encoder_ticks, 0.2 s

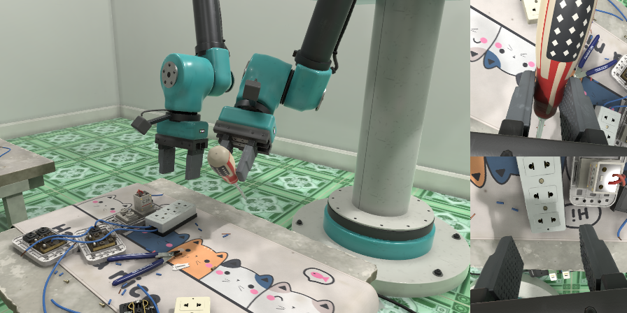R joints 8 96 76 -102 16 74, 669 -121 388, 16 5 -99, 29 -96 -1, 56. L joints 1 98 82 -146 56 166, 681 51 442, 67 26 -70, 45 -89 10, 27. Camera 1073 484 660, -64 -70 -32, -74 68 1
2142,3135,2914,889,2225,2887,56,2064,3168,2982,389,2683,3936,27

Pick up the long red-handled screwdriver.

2104,3086,2945,1146,2245,2668,56,2052,3176,2991,379,2758,3932,0
